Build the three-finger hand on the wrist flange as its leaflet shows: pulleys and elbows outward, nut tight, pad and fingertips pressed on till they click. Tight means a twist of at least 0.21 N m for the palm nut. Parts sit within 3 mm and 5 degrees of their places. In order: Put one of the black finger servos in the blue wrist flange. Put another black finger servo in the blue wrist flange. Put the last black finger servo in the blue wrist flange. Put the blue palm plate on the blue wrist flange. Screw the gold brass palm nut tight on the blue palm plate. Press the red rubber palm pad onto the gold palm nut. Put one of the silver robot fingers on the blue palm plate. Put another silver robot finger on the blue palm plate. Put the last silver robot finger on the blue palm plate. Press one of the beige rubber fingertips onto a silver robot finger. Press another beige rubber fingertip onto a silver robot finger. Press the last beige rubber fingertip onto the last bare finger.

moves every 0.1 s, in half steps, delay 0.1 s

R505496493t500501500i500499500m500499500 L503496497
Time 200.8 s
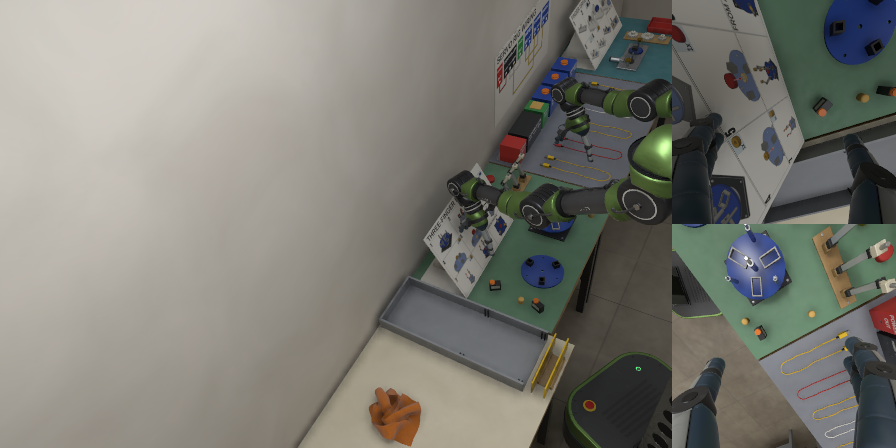C546 R640881665500600500448500585126t500425646i512574647m488574647e674794610 L539900586500600500552500415126t500575645i512426647m488426647e580814537

R492494492504514500500t500509500i500491500m500491500 L475484507509498508500
R472490490510536498500t500512500i500488500m500488500 L429462524525492522500
R440482487516554498500t500511500i500489500m500489500 L390440533538488532500
R407474484522562501500t500510499i500490499m500490499 L370420533544486539500
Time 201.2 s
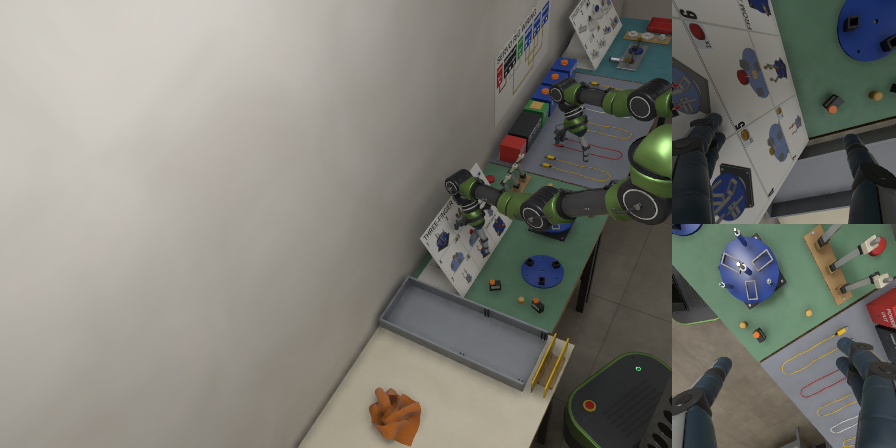C546 R637881665501600503457498590111t500435646i512563647m488563647e673794610 L532897589493600507554510416126t500575645i512426647m488427647e580815535

R382462471519560502500t500511500i500489500m500489500 L371404521544486539500m500498499
R369450450514552504500t500511500i500489500m500489500 L376388505541486537500
R369442430507542503500t500512500i500488500m500488500 L386380488537484536500
R373440415503532503500t500511500i500489500m500489500 L395372472534484537500
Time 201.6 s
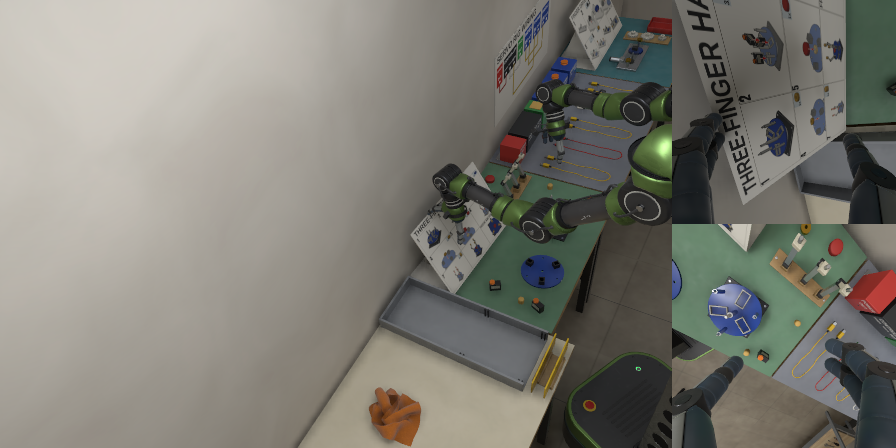C546 R617875660503599512489488599086t500448646i512551647m488551647e667793606 L510881593472591529555541427126t500575645i512426647m488426647e578820528

R379438406500524504500t500511500i500489500m500489500 L406368460531482535500
R383438402498518504500t500511500i500488500m500488500 L413364449529482534500
R390436398497514503500t500512500i500488500m500488500 L421362442527482533500
R394434393496512505500t500504499i500497499m500497499 L427362436525484533500
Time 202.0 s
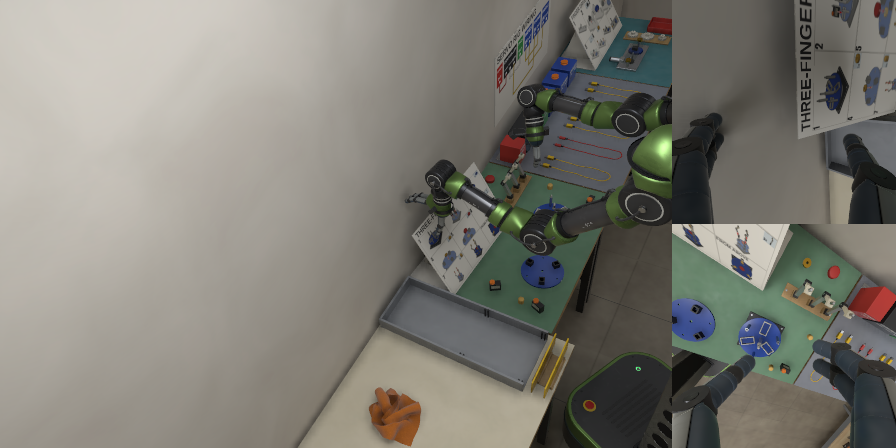C546 R596865646504599512503488599059t500461646i512537647m488537647e658795598 L494860587452578541551563441126t500575645i512426647m488429647e577824521

R397434386496508505500t500516497i500488498m500488498 L432360431524484534500
R400436383496506505500t500504499i500497499m500497499 L434360426522482534500m500491497
R405436378496504505500t500515497i500488498m500488498 L439360419521482531500m500488496
R408436375495504507500t500496501i500501501m500501501 L445362415520482530500m500488496
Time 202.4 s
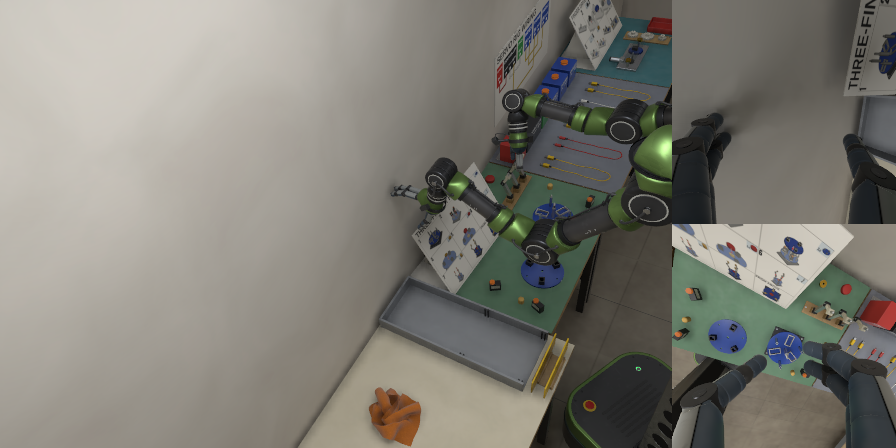C546 R579855627502599510508490599039t500472644i512529646m488529646e650793589 L483837575435561545542579456126t500575645i512427647m488432649e576826514

R415436369495502507500 L451362411520482530500m500489496
R423436366493500506500 L457364407517482531500m500497499
R433434362493498506500t500497501 L461366403515482531500m500503501
R439434360493496506500 L465368400513480530500
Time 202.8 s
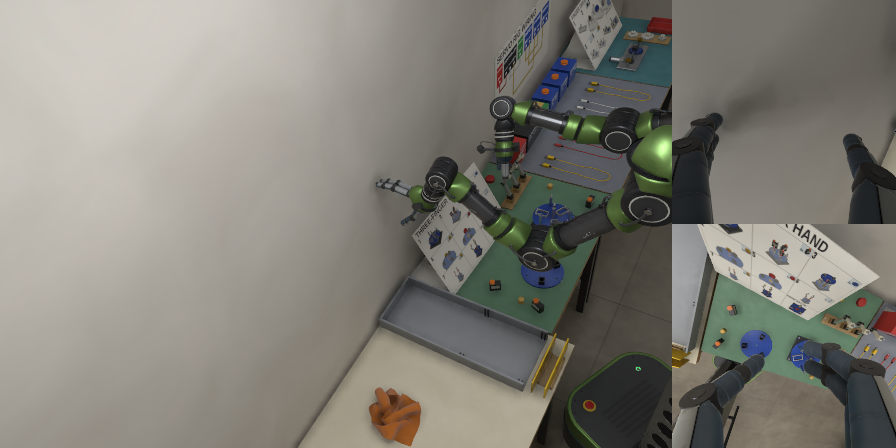C546 R563844606500600507509493599042t500469645i512529646m488529646e643792580 L473814560421544543532589468126t500575645i512426647m488421645e573826509

R445436356493496506500i500501500m500501500 L466368398514480528500m500504501
R449436356494494504500 L466368396512480527500
R461436353493492501500 L465368394510480526500
R480436350492486494500 L466372392509480526500
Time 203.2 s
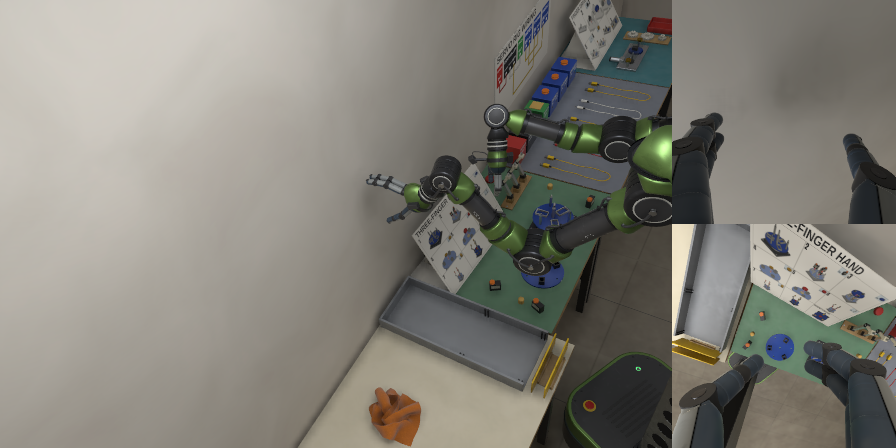C546 R554834583497600504507496600043t500469646i512530647m488530647e638791570 L467792543411527537520595478126t500575645i512426647m488426646e568824505

R496462378492486492500 L466372392509480526500
R504498425 L467374390509480526500
R507524468 L467374390507480525500
R508530492 L467376390505480524500
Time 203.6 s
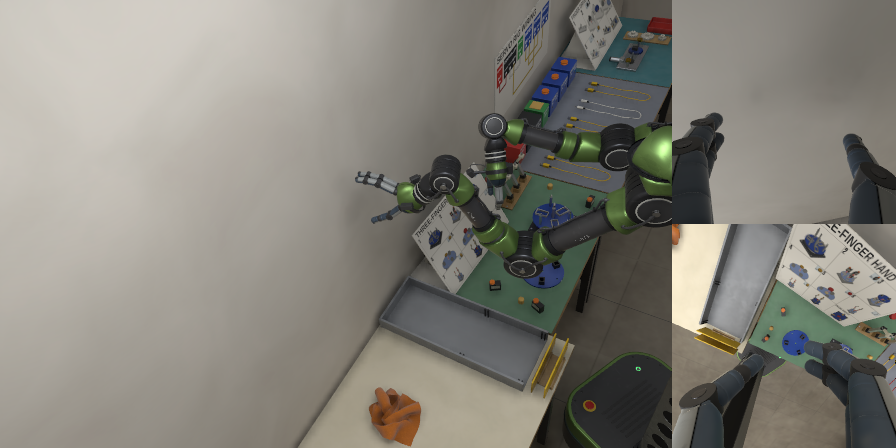C546 R551829564500600501500499600044t500469646i512530647m488530647e634790560 L460771525405513528509598485126t500575645i512426647m488426646e560819500

R506520501 L467378390504480521500
L468378388504480521500
R504502500 L471376385504480521500
L474376384503480519500
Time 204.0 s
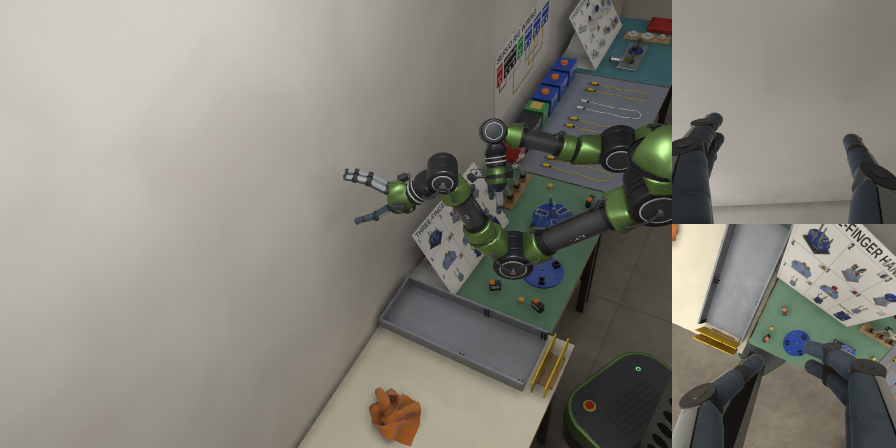C546 R552833564500600500500500600044t500469646i512530647m488530647e635791560 L454751507401500517498599487126t500575645i512426647m488426646e551810494

L478374384503478519500
L484374386501480518500
L491398409500484515500
L498436445
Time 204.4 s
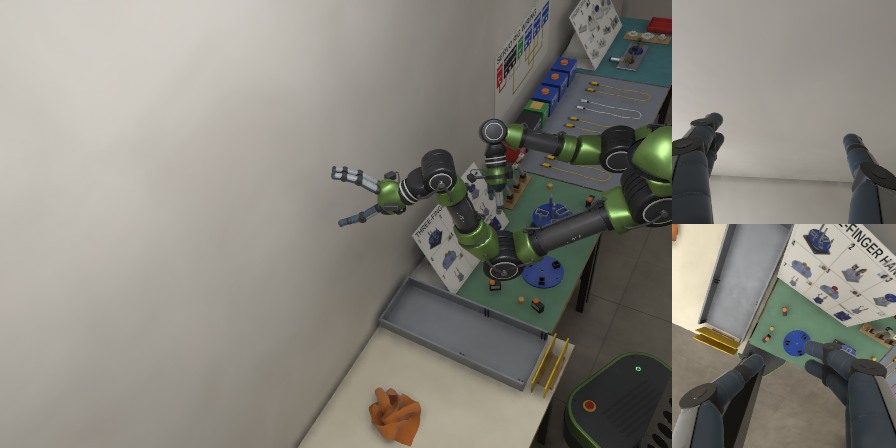C546 R552833564500600500500500600044t500469646i512530647m488530647e635791560 L449731488401490506490599488126t500575645i512426647m488426646e542799486

hold
hold
hold
hold
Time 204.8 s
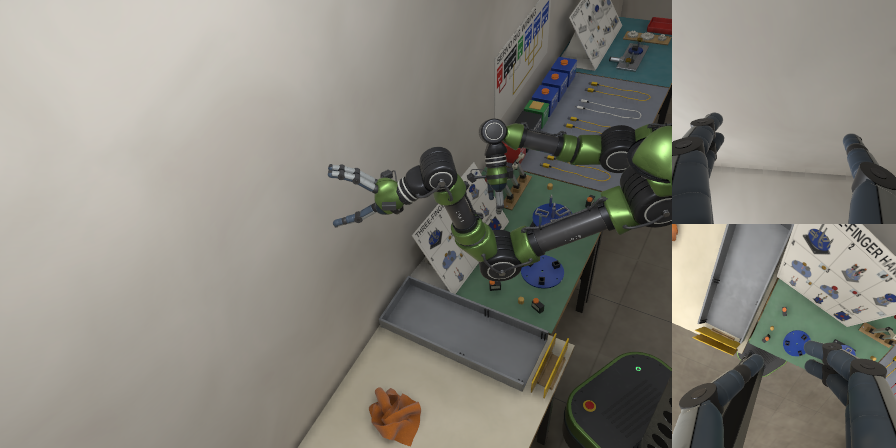C546 R552833564500600500500500600044t500469646i512530647m488530647e635791560 L449725483401488503487598487126t500575645i512426647m488426646e540794483

hold
hold
R508496497 L508496497
R511496496 L511496496
hold
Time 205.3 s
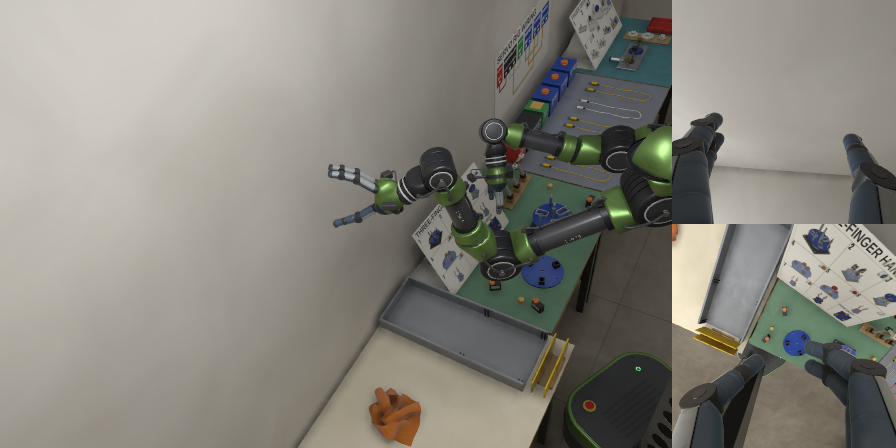C546 R552833564500600500500500600044t500469646i512530647m488530647e635791560 L449725483401487503487598487126t500575645i512426647m488426646e540794483

hold
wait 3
R504502500 L505500498
R504508500e497502501 L505508498e499510502
R504516500e497512501 L505516498e499520502
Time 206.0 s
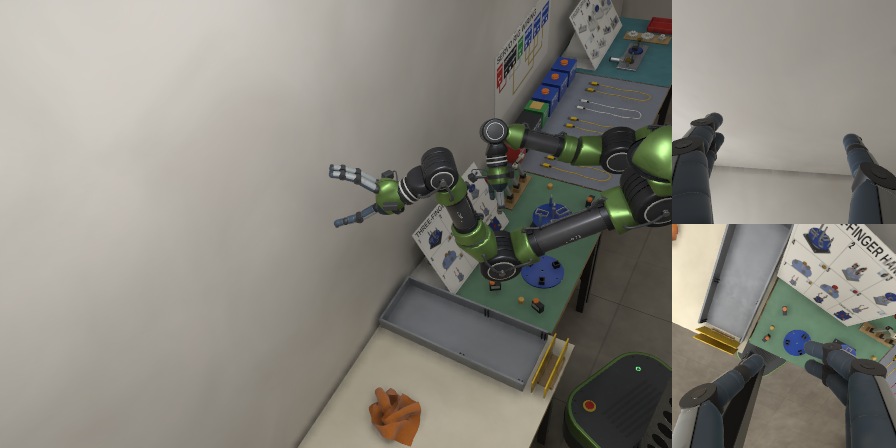C546 R552833564500600500500500600044t500469646i512530647m488530647e635792560 L449725483401488503487598487126t500575645i512426647m488426646e540794482

R505526498e497522501 L504526500e499528502
R504532500e497530501 L504532500e498536504
R504542500e497538501 L504540500e499544502
R504550500e497546501 L504550500e499552502
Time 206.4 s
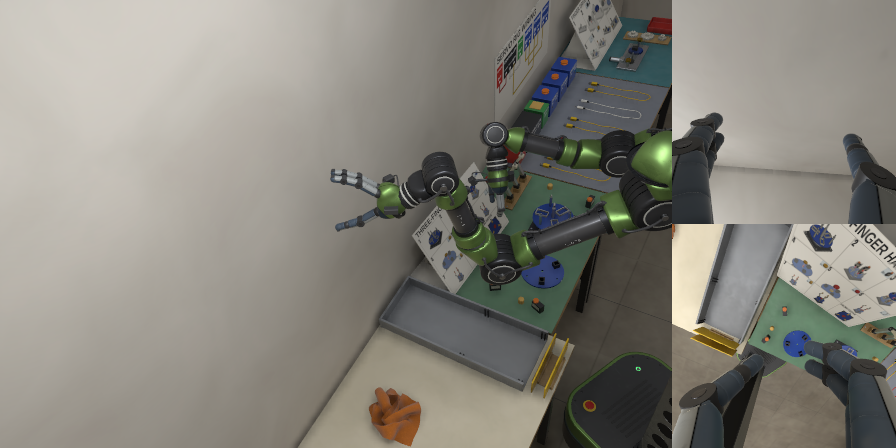C546 R552836564500600500500500600044t500469646i512530647m488530647e635796560 L449729483401488503487598487126t500575645i512426647m488426646e540799482

R505558498e497550501 L504556500e501560503
R505564498e498552499 L504564500e506566502
R505566498e498552499 L505566498e506566502
R504560500e497550501 L505560498e504562502
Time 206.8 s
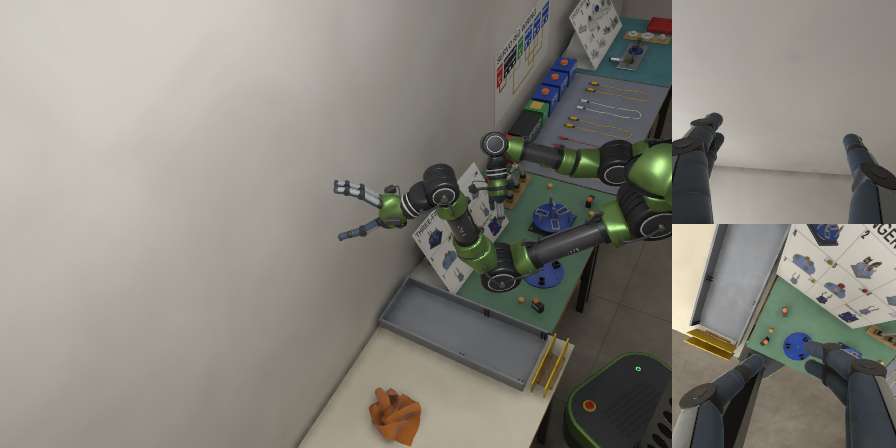C546 R552846564500600500500500600044t500469646i512530647m488530647e635805560 L449739483401488503487598487126t500575645i512426647m488426646e540808482

R504558500e497550501 L505556498e502560501
R503556499e497548501 L505554498e501556503
R503554499e497548501 L504554500e501556503
R505554498e497550501 L504554500e501556503
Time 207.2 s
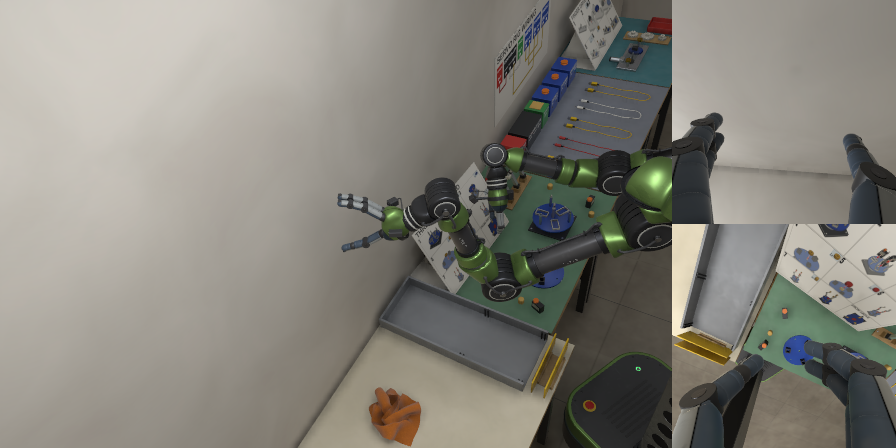C546 R552856564500600500500500600044t500469646i512530647m488530647e636815560 L449749483401487503487598487126t500575645i512426647m488426646e540818482

R505552498e497548501 L504552500e499554502
R505554498e497548501 L505552498e501554503
R504552500e497546501 L505550498e499554502
R504550500e497546501 L505550498e499554502
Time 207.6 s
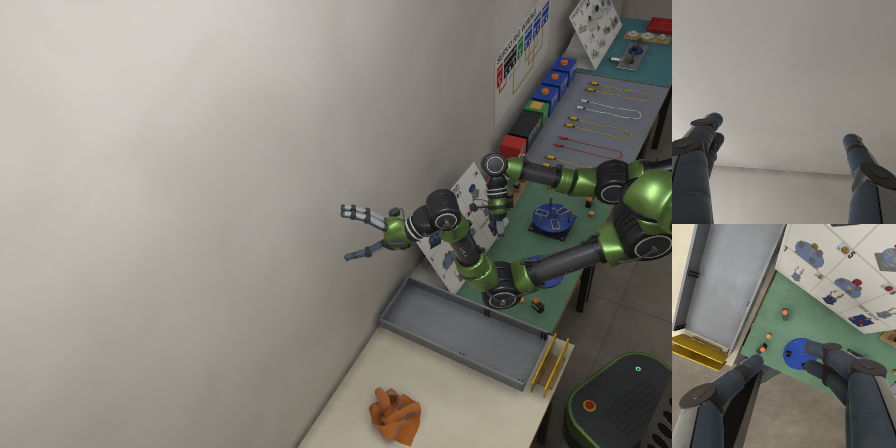C546 R552866564500600500500500600044t500469646i512530647m488530647e636824560 L449759483401488503487598487126t500575645i512426647m488426646e540827482

R504552500e497548501 L503552499e499556502
R503552499e497548501 L503552499e499554502
R503556499e497550501 L504554500e501558503
R503558499e497552501 L504556500e501560503
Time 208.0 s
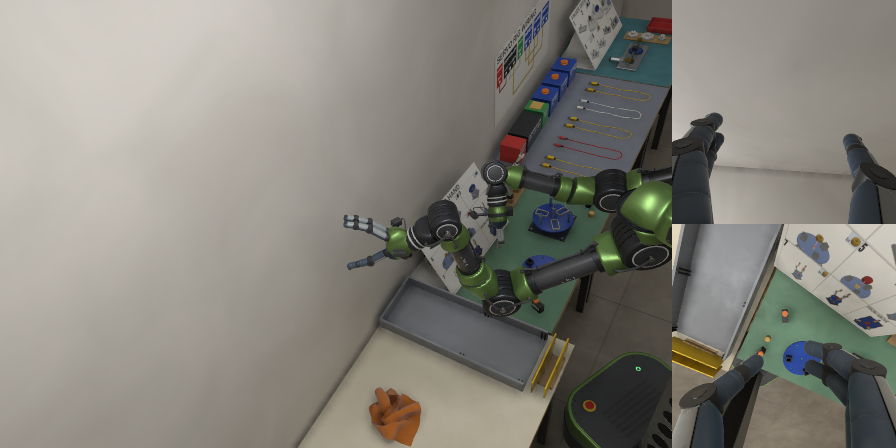C546 R552875564500600500500500600044t500469646i512530647m488530647e636833560 L449768483401488503487598487126t500575645i512426647m488426646e540836482

R505556498e497552501 L504556500e501558503
R505552498e497550501 L505552498e499556502
R505554498e497550501 L505554498e501556503
R504552500e497548501 L505552498e499556502
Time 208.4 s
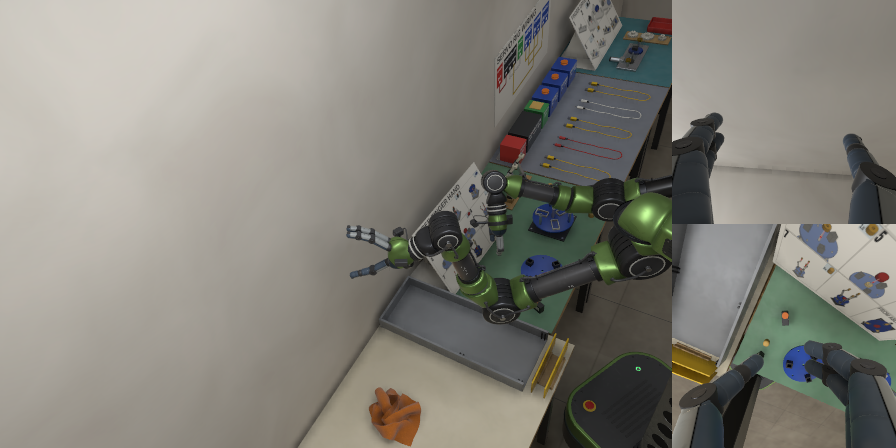C546 R552884564500600500500500600044t500469646i512530647m488530647e636843560 L449777483401488503487598487126t500575645i512426647m488426646e540846482

R504556500e497550501 L503554499e501558503
R504556500e497550501 L503554499e501558503
R503554499e497550501 L503552499e501556503
R503552499e497550501 L504552500e499556502
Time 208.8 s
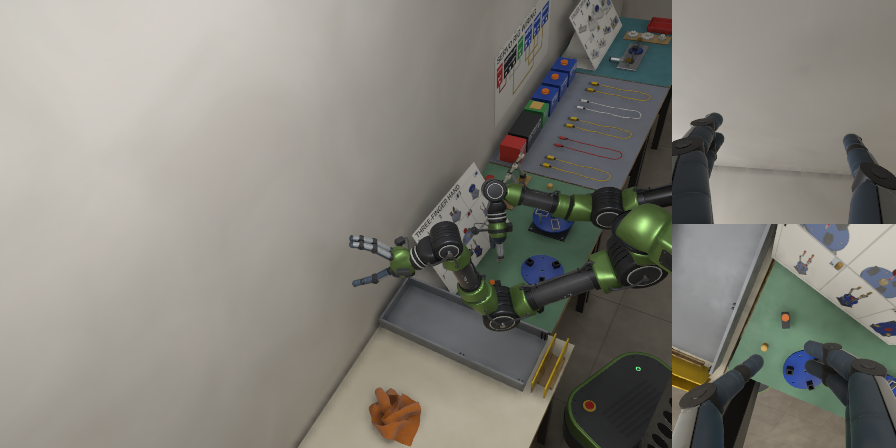C546 R553894564500600500500500600044t500469646i512530647m488530647e636852560 L449786483401487503487598487126t500575645i512426647m488426646e540855482

R503556499e497552501 L504556500e501558503
R505556498e497552501 L504556500e501560503
R504554500e497552501 L505554498e501558503
R504556500e497552501 L505556498e502558501
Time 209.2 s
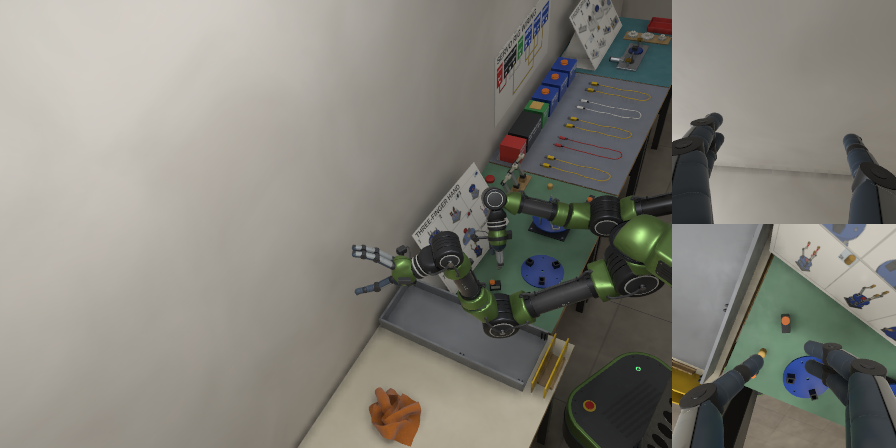C546 R552903564500600500500500600044t500469646i512530647m488530647e635861560 L449796483401488503487598487126t500575645i512426647m488426646e540865482

R504556500e497552501 L505556498e502558501
R503556499e497550501 L503554499e501558503
R503554499e497550501 L503552499e499556502
R503556499e497552501 L503554499e501558503
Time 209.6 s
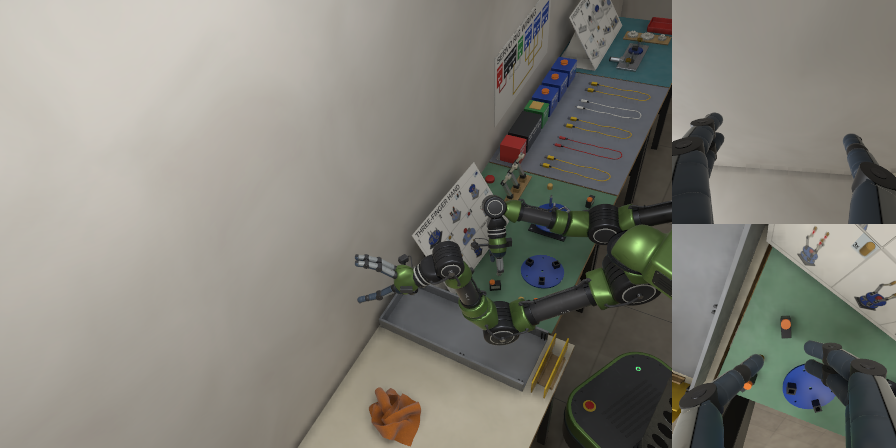C546 R553912564500600500500500600044t500469646i512530647m488530647e635871560 L450805483401487503487598487126t500575645i512426647m488426646e540874482

R504556500e497554501 L504556500e501558503
R504554500e497552501 L504552500e499556502
R504546500e497550501 L504546500e497550503
R503538499e496544500 L504536500e495542502
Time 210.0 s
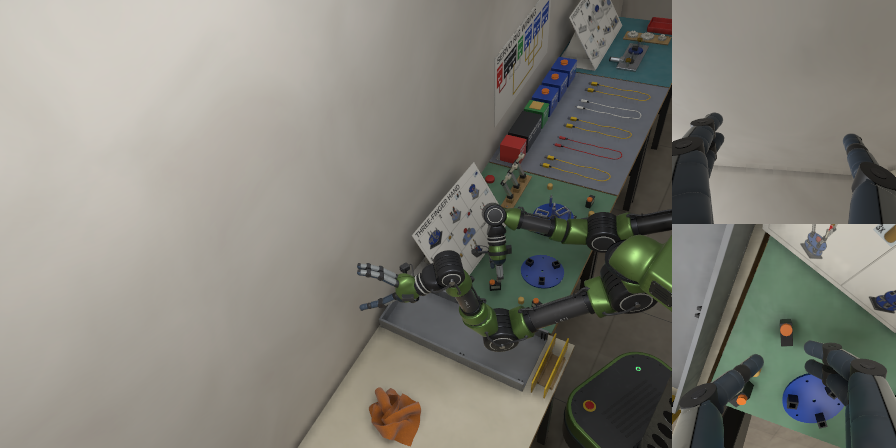C546 R553922564500600500500500600044t500469646i512530647m488530647e635880560 L449815483401488503487598487126t500575645i512426647m488426646e540884482

R503528499e497532501 L503528499e497534501
R503520497e497518501 L503520497
L503512497
hold
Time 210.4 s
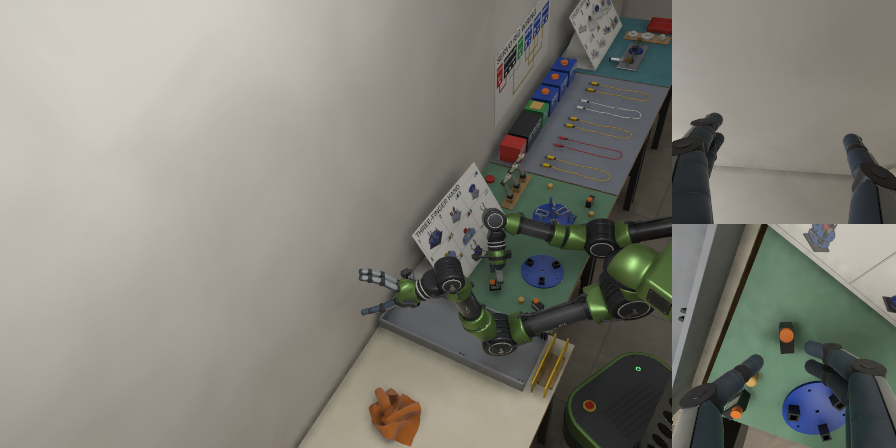C546 R552927564500600500500500600044t500469646i512530647m488530647e635887560 L449820483401487503487598487126t500575645i512426647m488426646e539889482

R504502500
hold
hold
hold
